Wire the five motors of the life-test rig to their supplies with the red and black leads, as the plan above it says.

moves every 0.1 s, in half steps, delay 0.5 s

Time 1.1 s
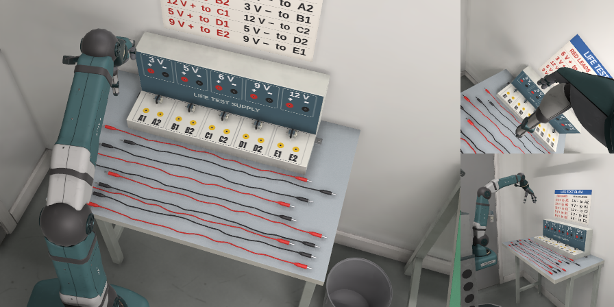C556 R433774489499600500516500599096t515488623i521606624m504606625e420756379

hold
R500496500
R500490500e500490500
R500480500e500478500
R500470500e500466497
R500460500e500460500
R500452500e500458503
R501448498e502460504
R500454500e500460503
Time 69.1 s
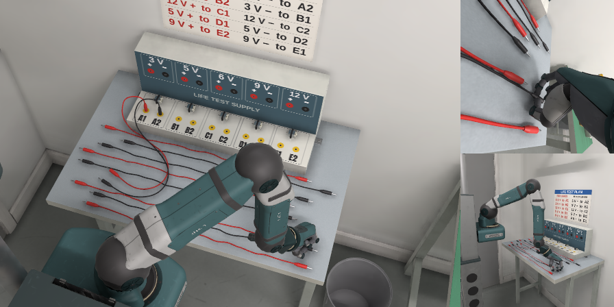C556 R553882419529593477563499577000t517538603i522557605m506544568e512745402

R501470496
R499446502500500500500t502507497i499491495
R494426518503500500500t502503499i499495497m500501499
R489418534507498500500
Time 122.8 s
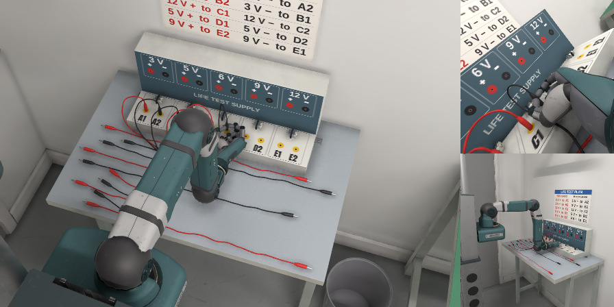C556 R496864516475506597597500525000t518536606i519556608m507546563e477776448

R502470504t500495500i500504500
R500474503t500496500i499504500
Rt499504500i500495500m499498512
Rt499504500i500495500
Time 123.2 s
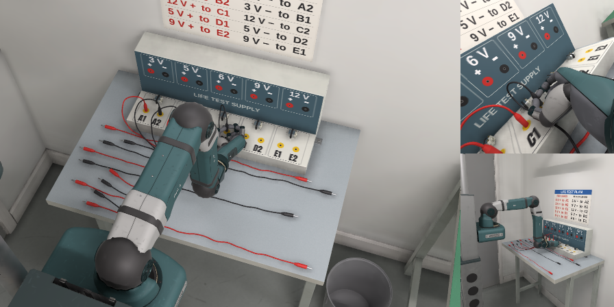C556 R496866516475521594597500526000t518536606i519557608m507546563e477770447

R500504500t500504500i501495500
Rt500503500i500495500
R500504500t500497501
R500506500t500501499i500497498m500500499
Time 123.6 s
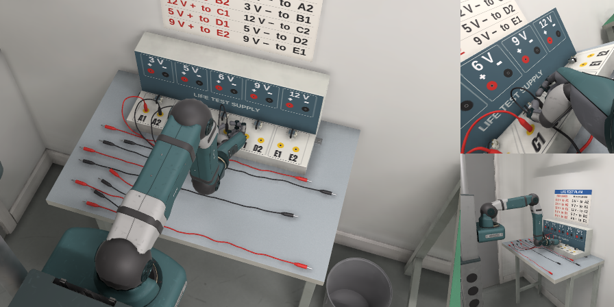C556 R496862516475522594597500526007t518532606i518561608m507546563e476766447

R499508502t501509494i502492493m500500497
R500512503t502516490i503487490
R500518500t502517490i504485489m500500497
R500522497t501517491i503484489m500500497
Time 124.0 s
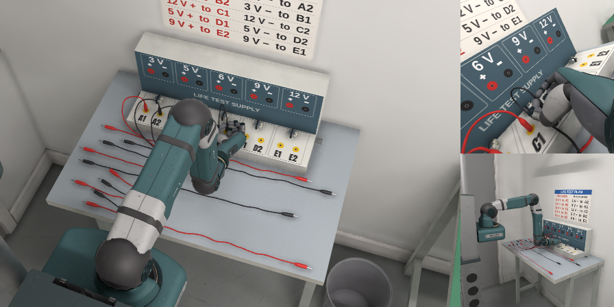C556 R496862516475522594597500526000t518536606i519555608m506543574e476766447

R500524497m500500497
Ri504483489m500500497
Ri503484489
Rt499510495i502490493m501500500
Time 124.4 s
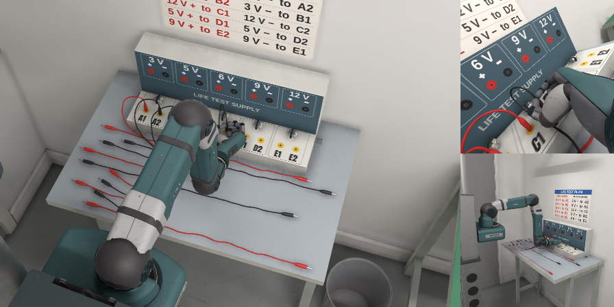C556 R496863517475522594597499526000t519536605i519554607m506543572e476767447

R498512499t498500500i500502498m500499503
R500508497t497492502i499511500m500500505
R498504499t497492502i499512500m500500505
R499494502t497491502i498510501m500501503
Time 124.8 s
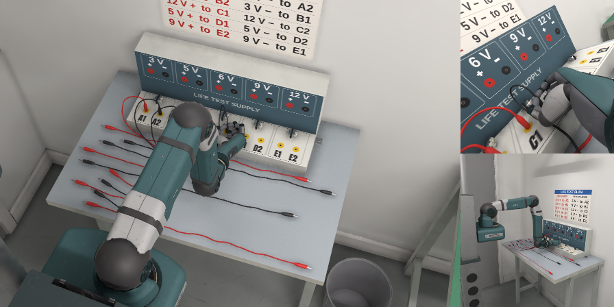C556 R496864517475521594597499526000t520537605i519554608m506543568e477769447

R499488502500500500500t499495500i499504500m500500502
R500490500t500498500i499500500m500500501
Rt500501499i500499500
Rt500501500
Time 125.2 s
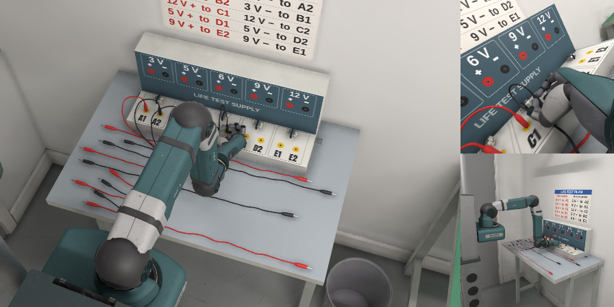C556 R496865516475523594597500526004t519533606i518560607m506543571e477769447

hold
hold
R505494484498502499500t500501499i500499499
R512486464497504498500t501504498i501496498m500500498
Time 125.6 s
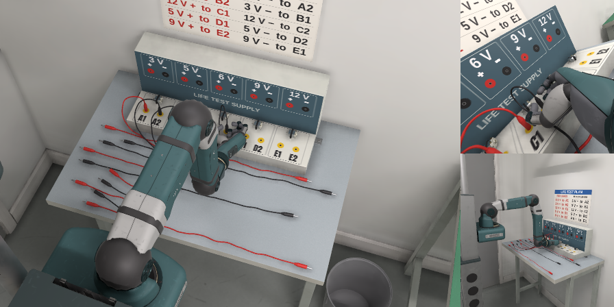C556 R496863516475523594597500526013t517527607i517567608m506543574e476768447

R520486445492506491500t500501499i500498499m500501500
R527492432483506482500t501504499i501496499m500500498
R529494429477506477500t500499501i500501501m500500501
R531496430475504476500
R528498433473504477500
R528498433473502477500
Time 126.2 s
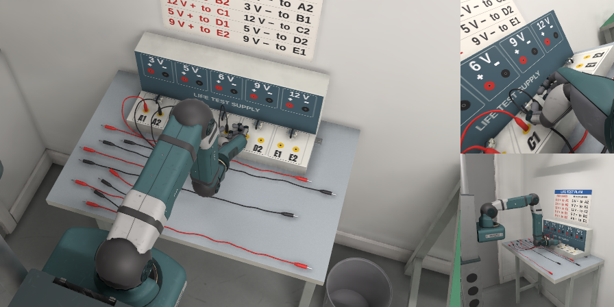C556 R497862513477524594597499524010t517529606i518565607m506543574e477765446

R531500433473502477500
R532502431471502478500
R531500433469502479500
R533498434467500480500
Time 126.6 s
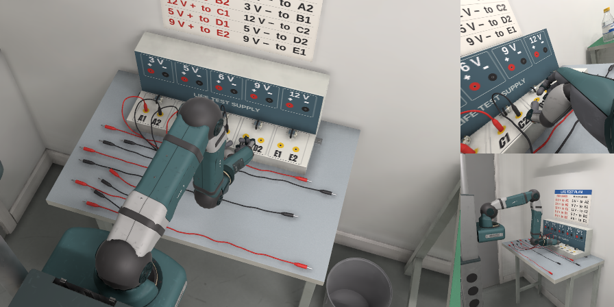C556 R503861498485541590597488521009t518530606i518564607m507543573e483758441

R533500434469500481500
R531502433469500481500
R529502432468498483500
R531502430467498485500
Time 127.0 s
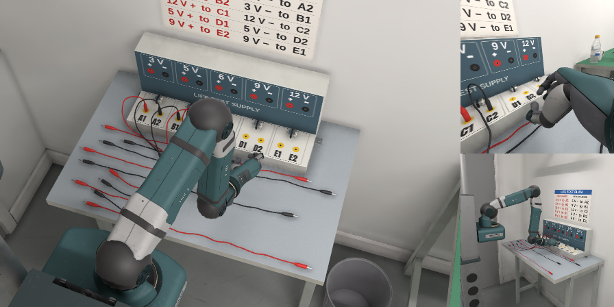C556 R511862480497563577594475524010t517529606i518565607m507543574e489749433

R533504430465498486500
R536504429465498486500
R537502428464496488500
R537502425463496489500
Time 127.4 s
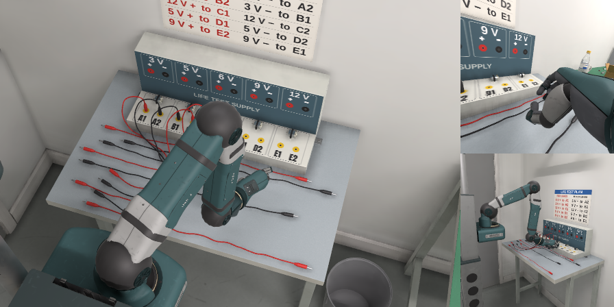C556 R517863467505578563590469530010t517529606i518565607m507543574e493744427

R538502423464496491500
R538504423464494491500
R538506423464494495500
R539506422462494497500
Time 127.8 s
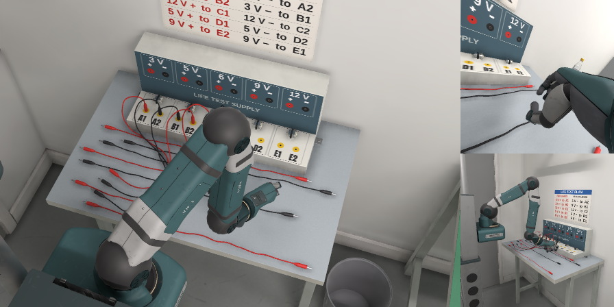C556 R524864451514590541586468540010t517529606i518565607m507543574e497738418

R541506420464492498500
R541508420464490498500
R538514423467490500500
R535522428470492503500
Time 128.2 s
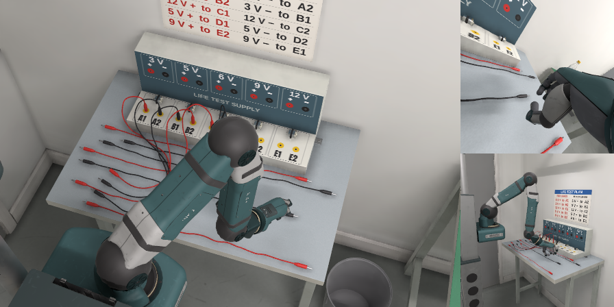C556 R532865435520597517582474551010t517529606i518565607m507543574e500733408

R526536447479494501500
R515546467487496500500
R507540485
R502526494
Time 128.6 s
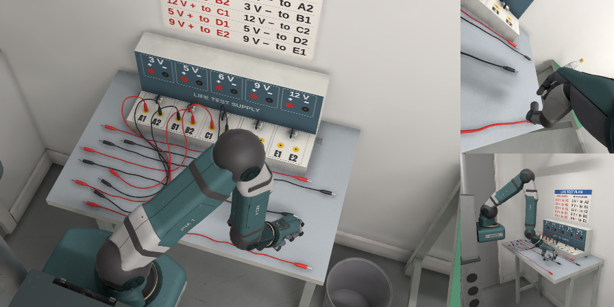C556 R540866417521597492578488561010t517529606i518565607m507543574e503730398

R500512497500500500500
R500504500
R500502500
hold
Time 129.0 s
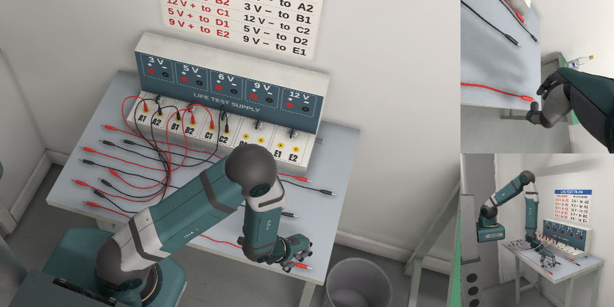C556 R545874405520595478575499566010t517529606i518565607m507543574e509735393

hold
hold
R508510506500498500500
R514522511498496499500
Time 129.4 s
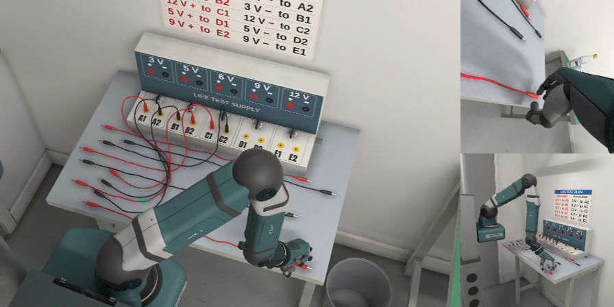C556 R545877405520595477575500566010t517529606i518565607m507543574e511738394

R512524511
R507518508t500505500i500496500
R500512503
R500508500i500496500
